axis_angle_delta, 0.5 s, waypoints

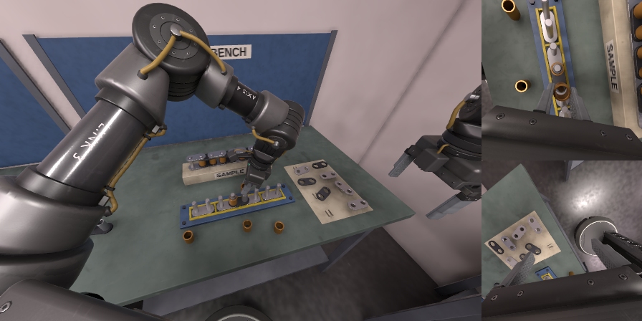R 448 -332 231, 0 0 -100, -98 -18 0, 110. L 487 75 99, -2 31 -95, 100 7 0, 29. Base. Camera 133 17 533, 74 15 -66, 20 -98 0

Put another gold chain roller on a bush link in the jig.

right position: 0.0 0.0 0.0
left position: 0.0 0.0 -1.0; gripper: 0.0
base: 0.0 0.0 0.0
